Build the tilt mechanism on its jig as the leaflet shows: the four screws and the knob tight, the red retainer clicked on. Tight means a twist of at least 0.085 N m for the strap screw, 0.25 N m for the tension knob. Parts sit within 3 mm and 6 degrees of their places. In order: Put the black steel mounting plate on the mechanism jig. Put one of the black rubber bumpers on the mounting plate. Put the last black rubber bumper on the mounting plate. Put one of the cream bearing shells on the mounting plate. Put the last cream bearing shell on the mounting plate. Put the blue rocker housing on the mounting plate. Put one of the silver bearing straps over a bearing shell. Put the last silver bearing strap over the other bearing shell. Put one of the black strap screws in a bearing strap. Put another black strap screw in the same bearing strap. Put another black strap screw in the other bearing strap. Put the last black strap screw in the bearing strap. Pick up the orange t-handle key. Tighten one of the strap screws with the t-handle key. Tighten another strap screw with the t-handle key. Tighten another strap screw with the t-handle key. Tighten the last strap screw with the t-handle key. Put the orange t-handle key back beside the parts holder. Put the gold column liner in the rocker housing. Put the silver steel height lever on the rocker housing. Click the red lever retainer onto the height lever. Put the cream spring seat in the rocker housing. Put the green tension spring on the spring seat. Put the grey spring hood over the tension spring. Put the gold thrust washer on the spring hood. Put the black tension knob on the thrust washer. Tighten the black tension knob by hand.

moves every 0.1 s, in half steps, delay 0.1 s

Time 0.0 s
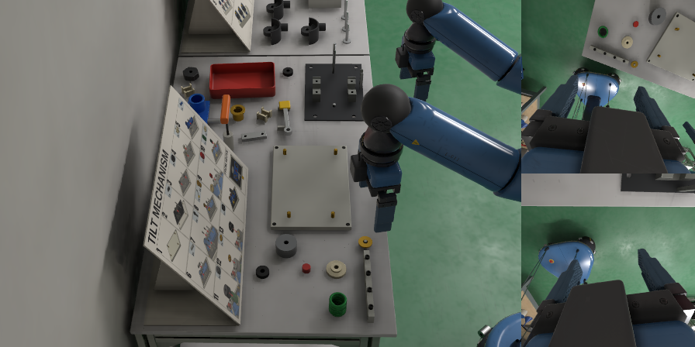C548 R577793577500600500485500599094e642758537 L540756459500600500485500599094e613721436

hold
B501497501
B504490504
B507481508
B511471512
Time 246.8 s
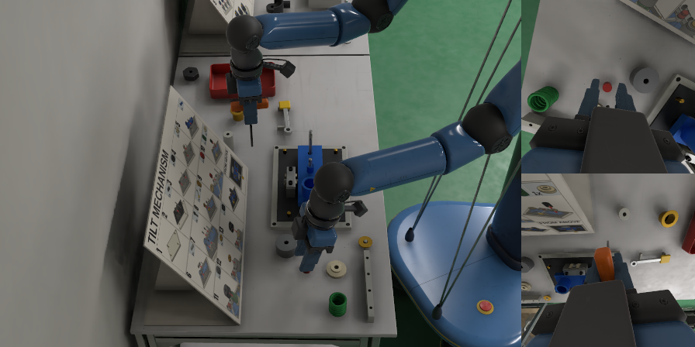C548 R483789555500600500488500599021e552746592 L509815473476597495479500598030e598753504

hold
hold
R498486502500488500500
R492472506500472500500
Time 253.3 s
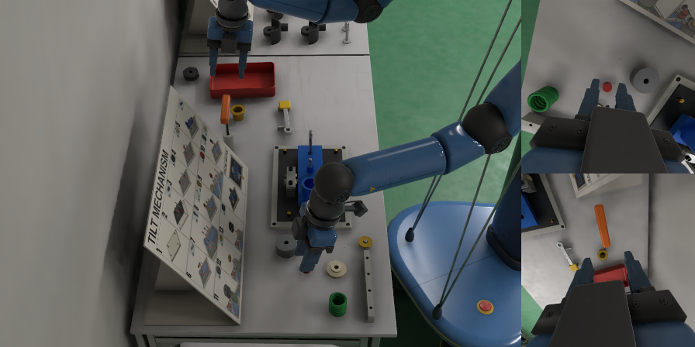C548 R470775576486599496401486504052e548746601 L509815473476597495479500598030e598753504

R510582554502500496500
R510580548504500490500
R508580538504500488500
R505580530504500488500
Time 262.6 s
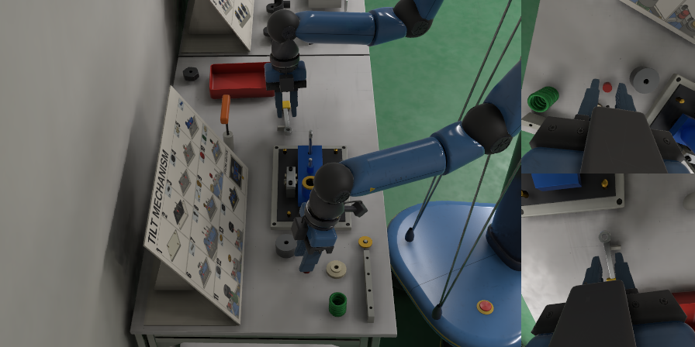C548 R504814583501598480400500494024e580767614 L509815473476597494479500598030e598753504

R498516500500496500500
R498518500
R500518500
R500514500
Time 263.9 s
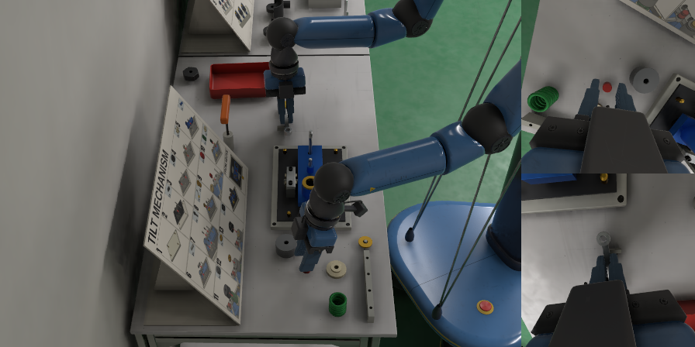C548 R503819583502598480400500492009e579767614 L509815473476597494479500598030e598753504

R509438482500520500500
R515416465500536500500
R524410443500556500500
R533410425500574500500
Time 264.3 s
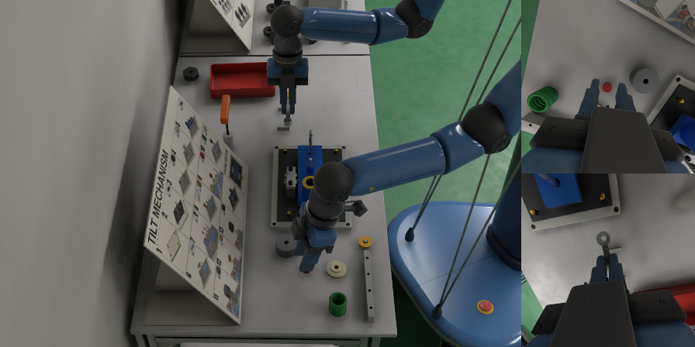C548 R506804577497598481401500514009e581768612 L509815473476597494479500598030e598753504

R540420416500582500500
R540434412498582498500
R540458412498584498500
R540484412500584500500
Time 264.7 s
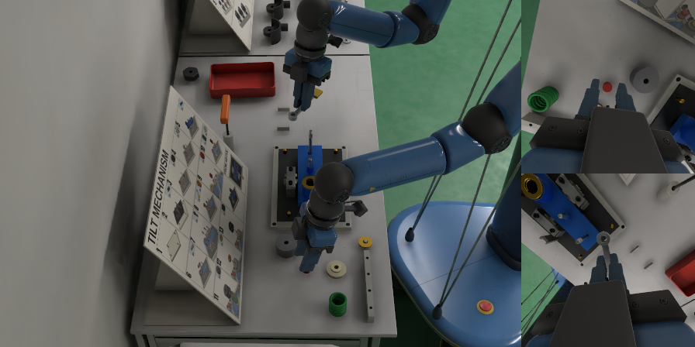C548 R514787558486598486428500569009e582767604 L509815473476597494479500598030e598753504

R540506412500584500500
R538520415498582500500
R531542431498570500500
R522556451498554500500
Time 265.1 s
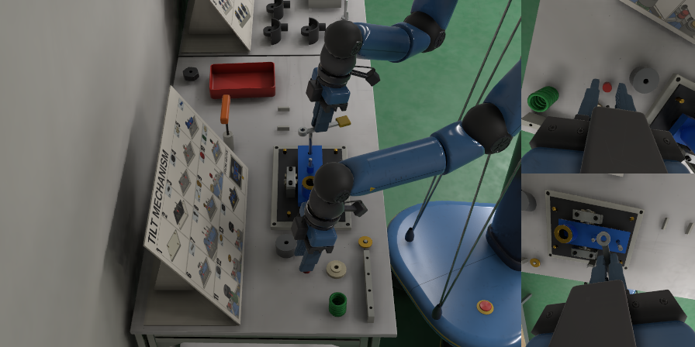C548 R523790539480598497482499598009e584765594 L509815473476597494479500598030e598753504

R513552473498534500500
R506536488498516500500
R502520498
R502508502
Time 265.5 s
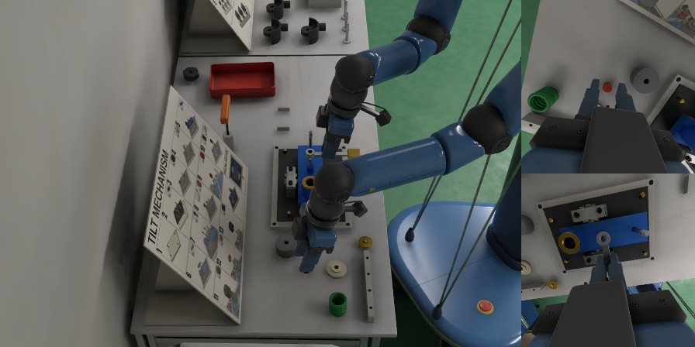C548 R525800534480598501504500600009e585765593 L509815473476597494479500598030e598753504

hold
R500500500
hold
hold
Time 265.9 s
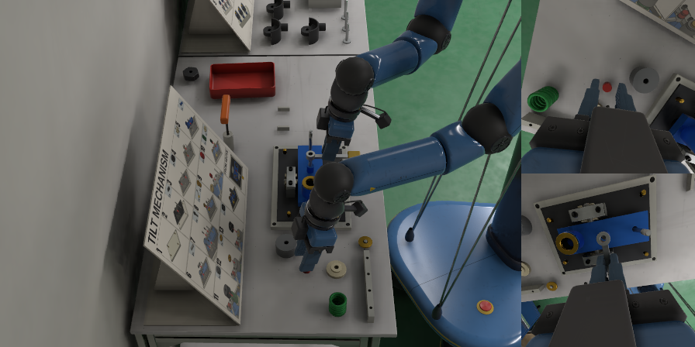C548 R525801534480598501504500600009e585765593 L509815473476597494479500598030e598753504

R500500502
R500504502
R500508502
R500510500
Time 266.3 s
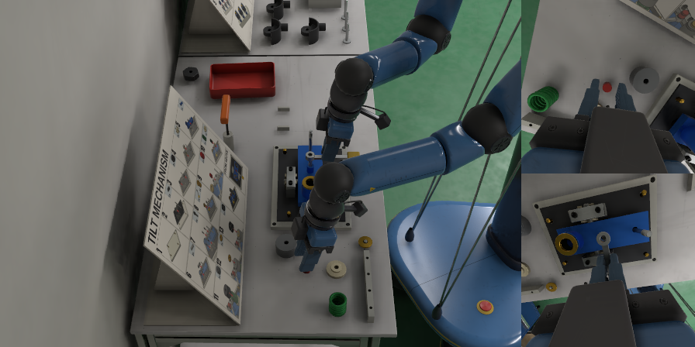C548 R525802534480598501504500600009e585765593 L509815473476597494479500598030e598753504

R500512500
R502518500
R500520500 L500500500
R498512500498500500500
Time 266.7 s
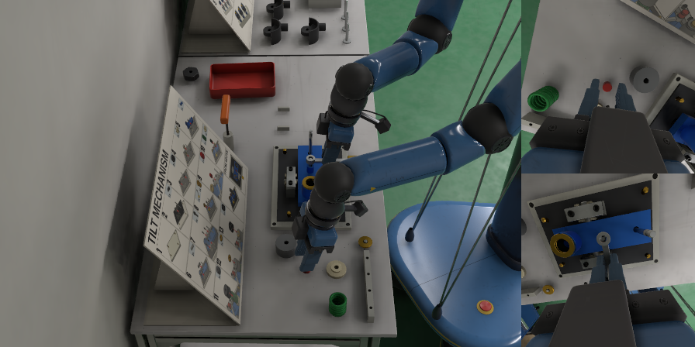C548 R525806534480598501504500600009e586765594 L509815473476597494479500598030e598753504

R500504500
hold
hold
R500504500
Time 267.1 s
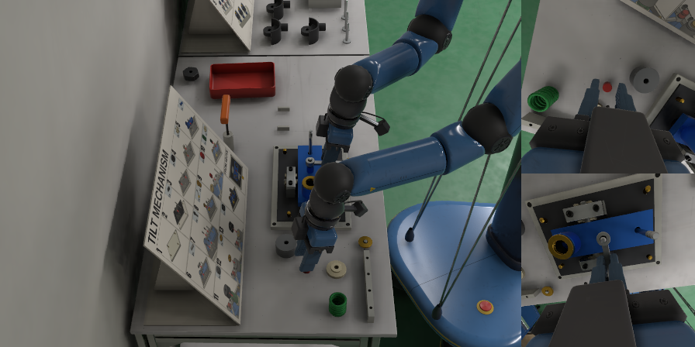C548 R525806534480598500504501600009e586765595 L509815473476597494479500598030e598753504

R500512500500500500515 L500500500
R500510500500500500508 L502508502500498500500
L506518504
L504524502
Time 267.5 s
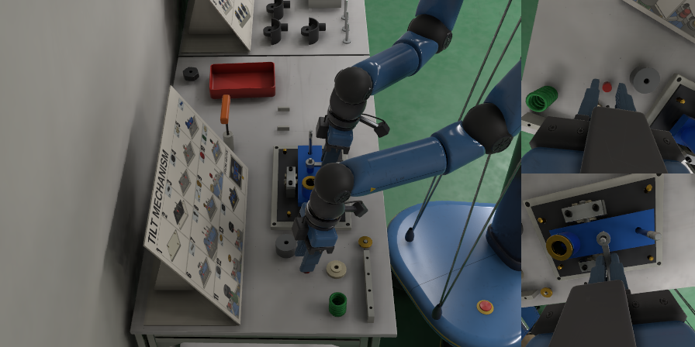C548 R525808534480598500504501600024e586765595 L510817473476597494478500598030e599754504

L500524500
L500518500
R502496500 L502512500500500500479
R502488500
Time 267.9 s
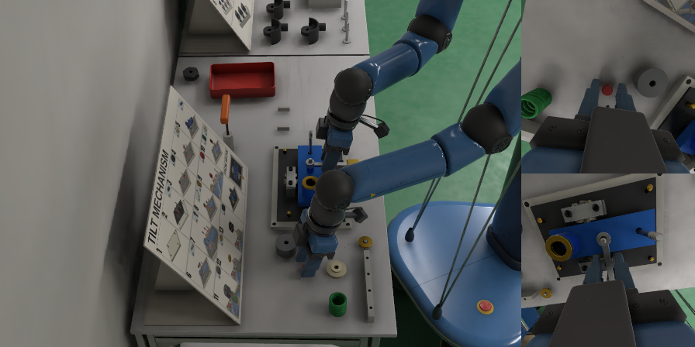C548 R525808534480598500504501600018e586765595 L510821473476597494478500598030e599753504

R500478502500500500538 L500500500
R498462502
R494446506
R483444517
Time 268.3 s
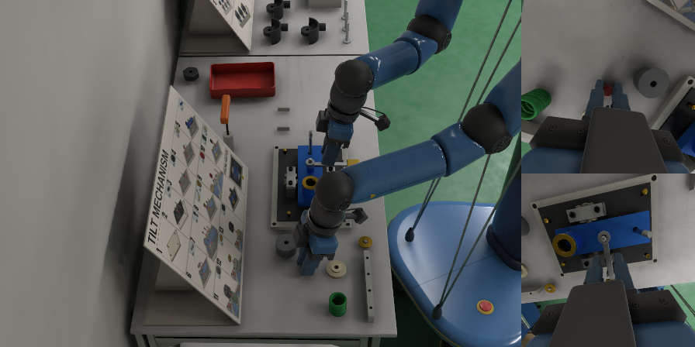C548 R525801534480598500504501600029e586765594 L510822473476597494478500598017e598753504

R473452531502500502500
R462470546502502502500
R449484560500502502500 L500496502
R443494568500502504500 L500482504
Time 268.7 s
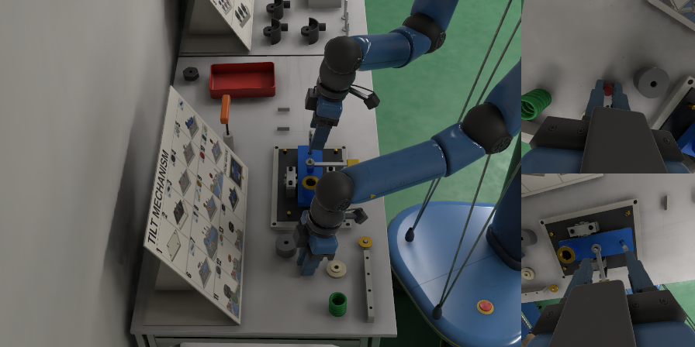C548 R518793542479598500505501600056e583764595 L510821473476597494478500598017e598753504

R441500570502502506500 L502462510
R441500570502502506500 L503436532
R443498570502504506500 L505418560
R443498570502504508500 L508416590
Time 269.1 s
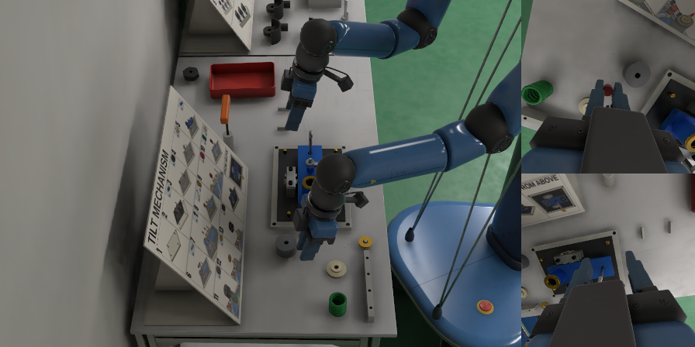C548 R503792560475597501507500600056e579765601 L511808481476597494478500597017e601756508

R441500570500504508500 L509424614502500500500
R441500572500504508500 L511450627
R441498570502504510500 L511478629
R441500568504504510500 L509494626
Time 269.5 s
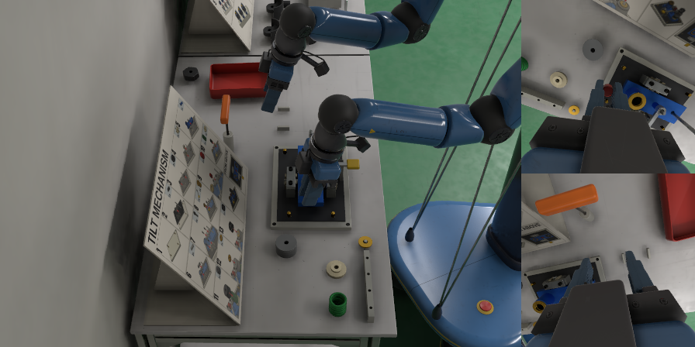C548 R491792574470595502509501600056e576765605 L512797504475597495478500597017e603759515

R441500568502506510500 L509500622
R441498568501506512500 L509502608
R441498570501504512500 L508502588
R441498570502504510500 L506510554
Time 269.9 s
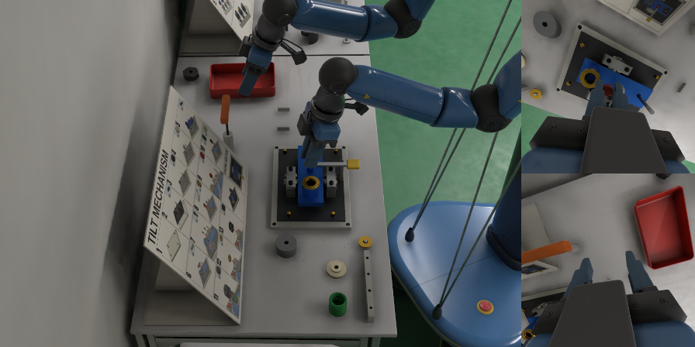C548 R476792591462592505513500599056e571764610 L514797531476597495478500597017e606760527

R443498568502504510500 L503518524
R443498568502504508500 L500514506
R441500568504504508500 L500508500
R441502568504504508500
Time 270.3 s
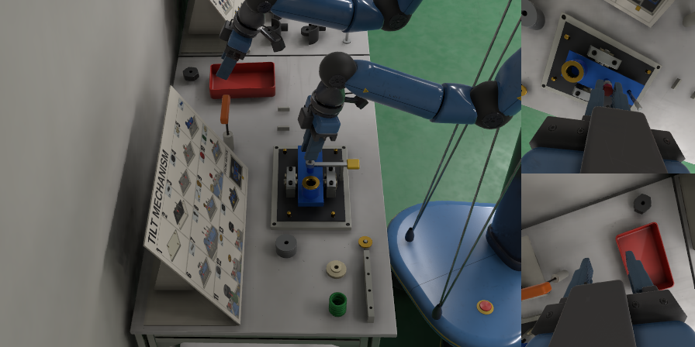C548 R463792606456590507516500599056e565761615 L515800534476597495478499597017e606761528

R441508570502504506500
R441520570500502506500
R443536568500502504500
R447548562502502504500
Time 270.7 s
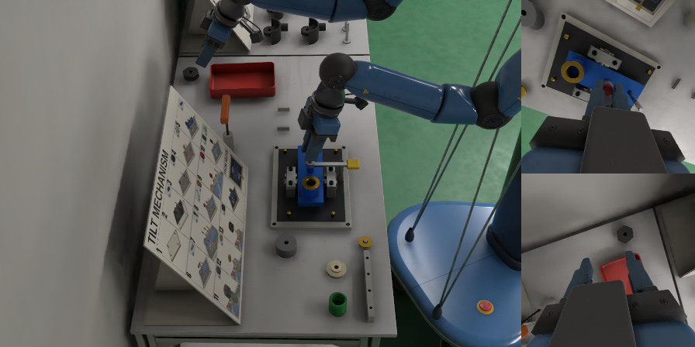C548 R450797622453588509518500598056e556756620 L515800534476597495478499597017e606761528

R454554554
R466554539
R479548525500500502500
R490534512
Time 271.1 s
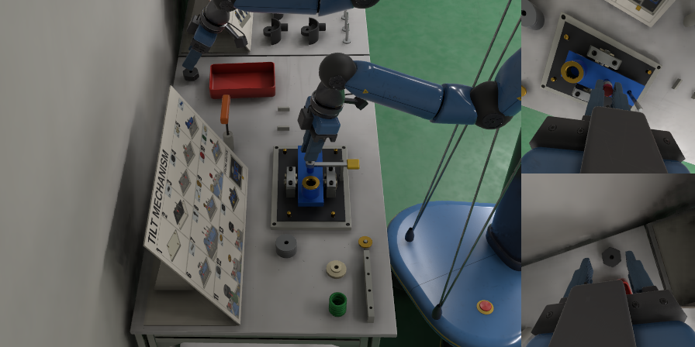C548 R442808631452587509519500598056e550752623 L515800534476597495478499597017e606761528

R498522504
hold
hold
hold
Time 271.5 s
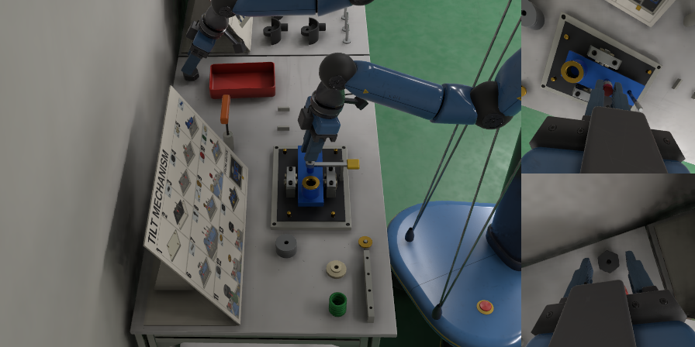C548 R441812632451587509519500598056e549750624 L515800534476597495478499597017e606761528

hold
L500502502
L502504502
L502506500
L502508500
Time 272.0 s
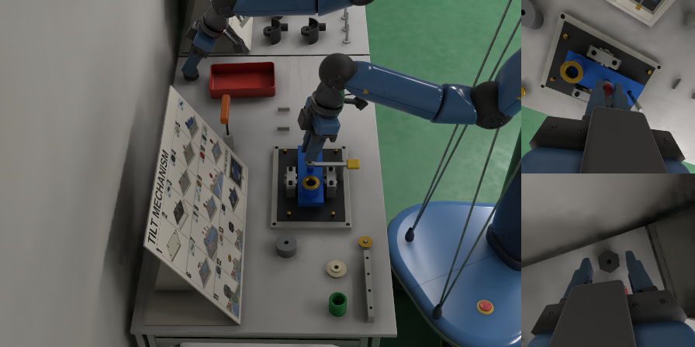C548 R441812632451587509519500598056e549750624 L515801534476597495478499597017e607761528

L500510500
L500512500
R500500500 L500512500
L500512500
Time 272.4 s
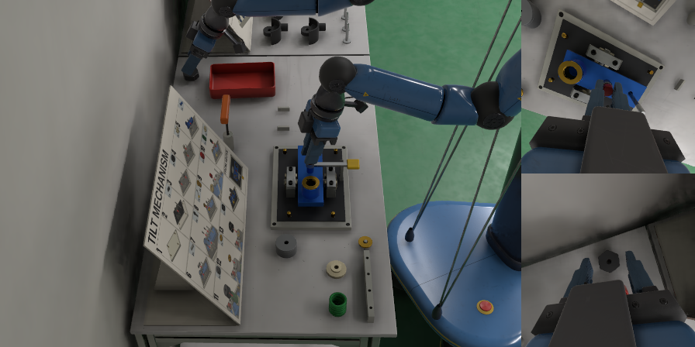C548 R441812632451587509519500598056e549750624 L515803534476597495478499597017e607761528

L500510500
L500510500
L500510500
hold
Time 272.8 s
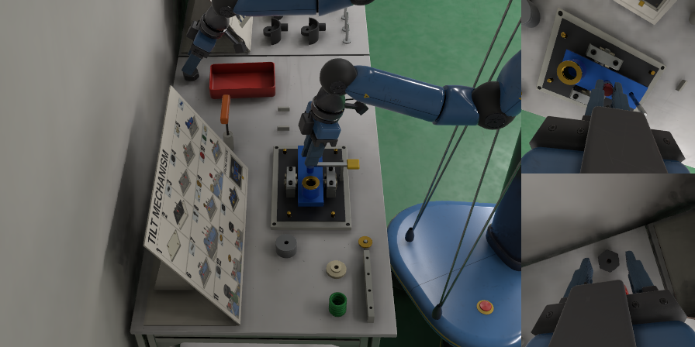C548 R441812632451587509519500598056e549750624 L515804534475597495478500597017e607761528

L500506500
L500502500
L500498500
hold
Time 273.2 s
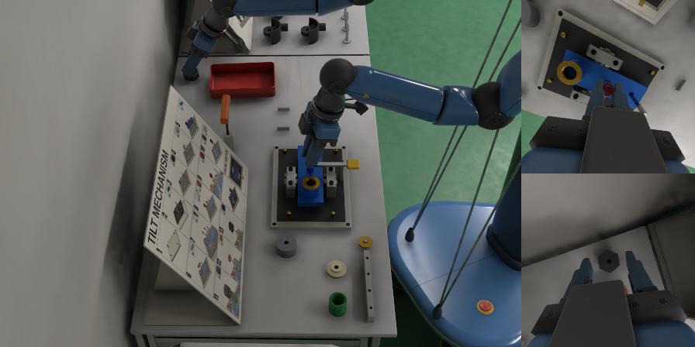C548 R441812632451587509519500598056e549750624 L515804534476597495478500598017e607761528

L500496500
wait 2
L500498500
L500500500500500500514
L500500500500500500508
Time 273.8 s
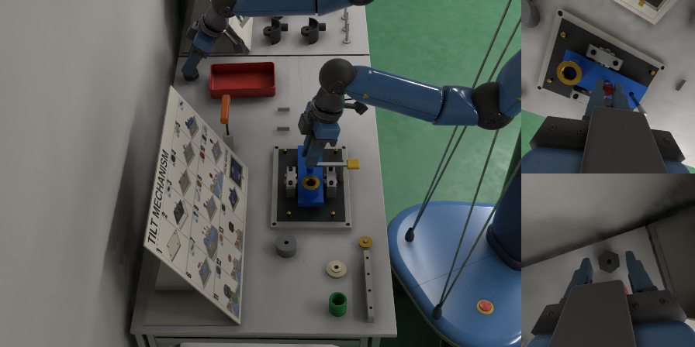C548 R441812632451587509519500598056e549750624 L515804534476597495478500598017e607761528

hold
hold
hold
hold
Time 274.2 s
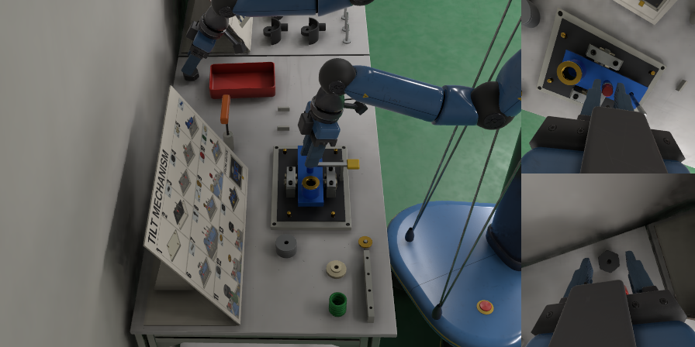C548 R441812632452587509519500598056e549750624 L515804534476597495478500598025e607761528

L502498500
L502484500
L502470498500500500531
L503466484500502500500
L506470464500504500500
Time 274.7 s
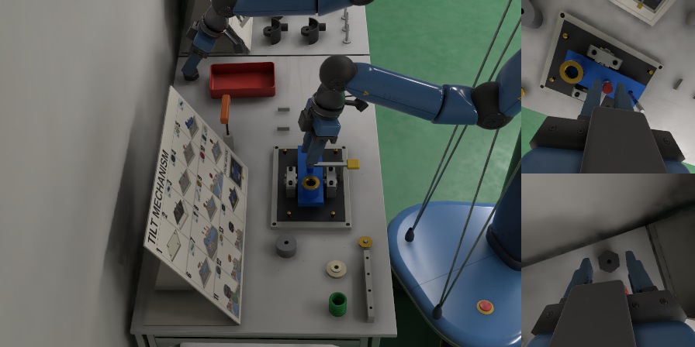C548 R441812632451587509519500598056e549750624 L515799534476597495478500598025e607761528

L511482432500506498500
L516494407500510498500
L519500391500514498500
L519500385500516498500
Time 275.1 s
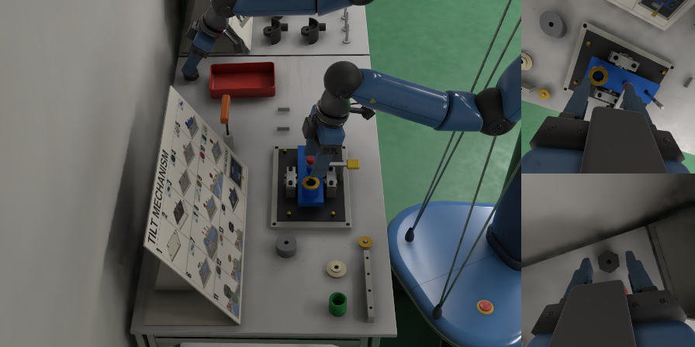C548 R441812632451587509519500598056e549750624 L518796517476597497484500599056e609762520

L519504385500516498500
L519510387500518498500
L519530387498516498500
L519550391498512498500
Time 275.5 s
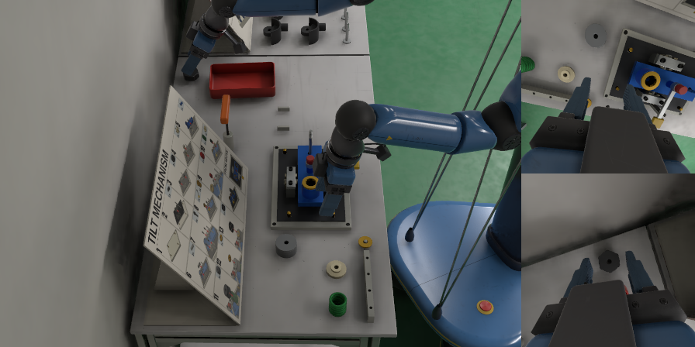C548 R441812632451587509519500598056e549750624 L522798491478597500498499600056e610762510

L516564411498508500500
L511566432498506500500
L506552462
L501532486
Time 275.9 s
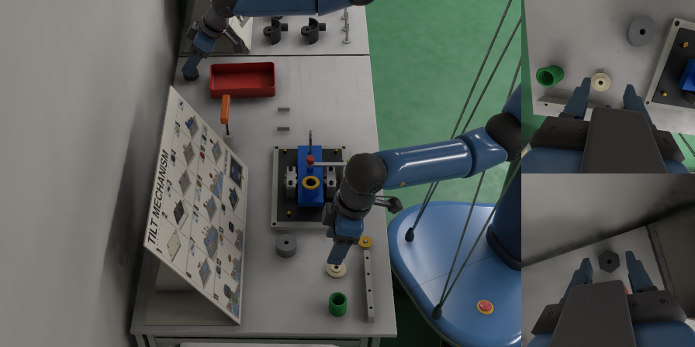C548 R441812631451587509519500598056e549750624 L525812473479598501504500600056e610761505

L500516500
hold
hold
hold
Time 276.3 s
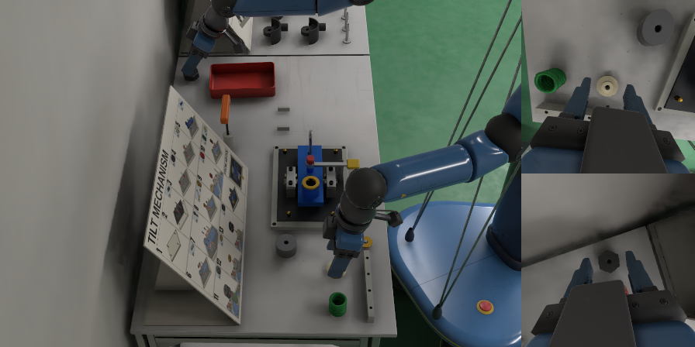C548 R441812632452587509519500598056e549750624 L525815473479598501504500600056e611761505

L502508500
L504518502502502502500
L504524502
L502526500500500500500
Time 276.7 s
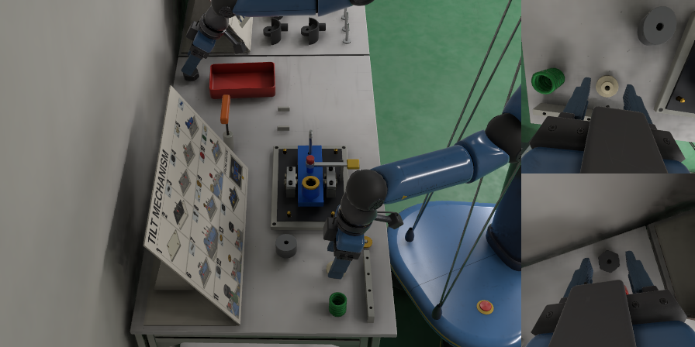C548 R441812632452587509519500598056e549750624 L525818473478597502505499600056e611761505

L502520500
L500514500500500500475
hold
hold
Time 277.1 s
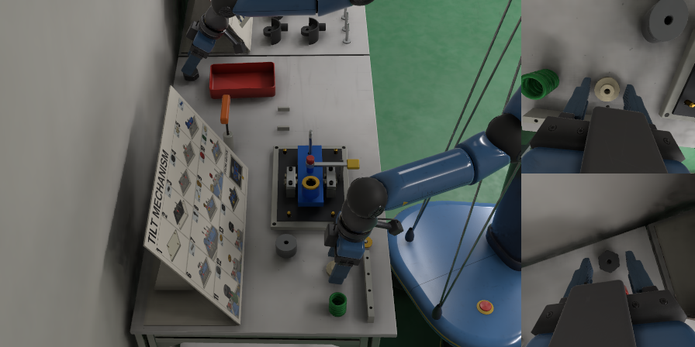C548 R441812632451587509519500598056e549750624 L526822473478598502505499600056e611761505

hold
hold
hold
L500496500
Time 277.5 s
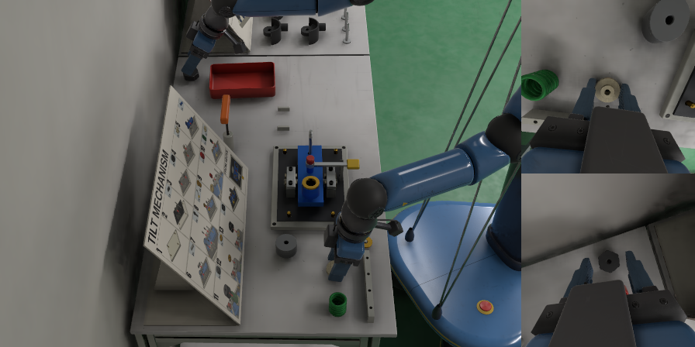C548 R441812632451587509519500598056e549750624 L526822473478598502505499600040e611761505

L500482502
L500462510
L497436534
L491414564
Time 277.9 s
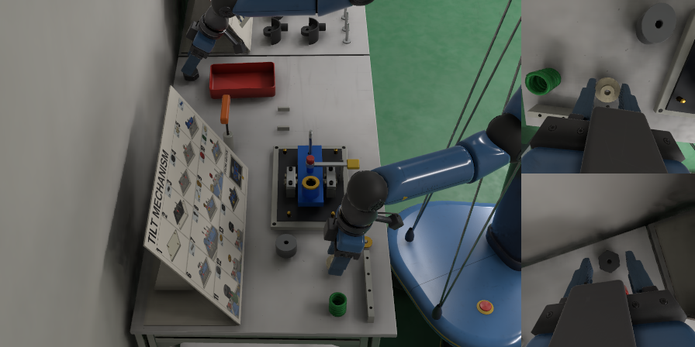C548 R441812631452587509519500598056e549750624 L525816475478598501505500600041e612762505

L488406596
L485406617
L485420627
L483438629
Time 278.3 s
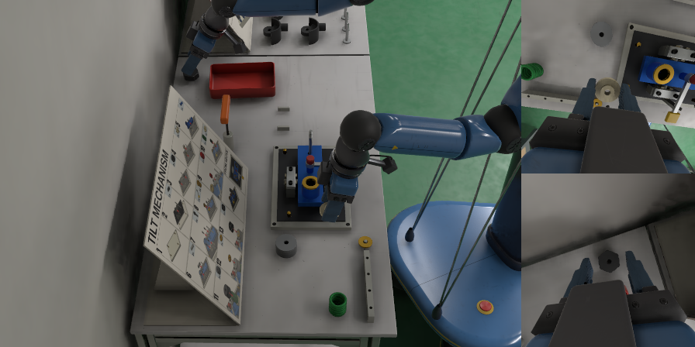C548 R441812632451587509519500598056e549750624 L522796496478597501505500600041e610762512

L483464627
L483486627
L485498627500500500500
L485500625
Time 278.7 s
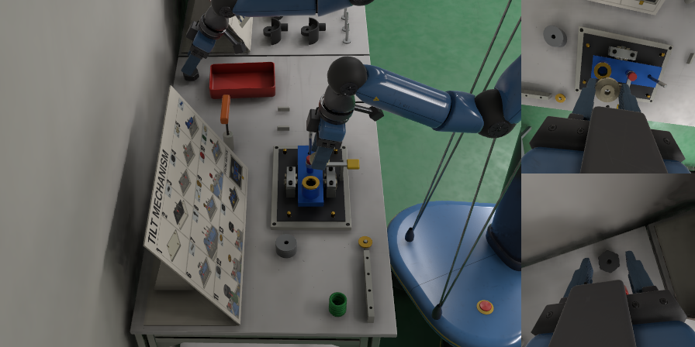C548 R441812632452587509519500598056e549750624 L518789528478598501504500600040e606760525

L485500611
L488500590
L494510556
L497518524
